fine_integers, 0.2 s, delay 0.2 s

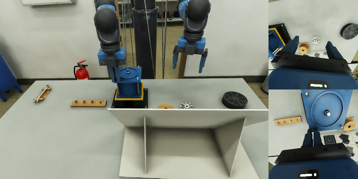R 519 -125 164, 0 0 -100, -3 100 0, 10. L 460 171 169, 0 0 -100, 34 94 0, 94. Camera 1042 -4 525, -78 -7 -63, -5 100 -6
51912,-12521,16360,444,-31396,-15,969,45951,17072,16924,-5383,-30949,10,9400

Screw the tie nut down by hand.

51934,-12770,16374,-5350,-30914,-4,920,45964,17102,16907,-5381,-30948,15,9400
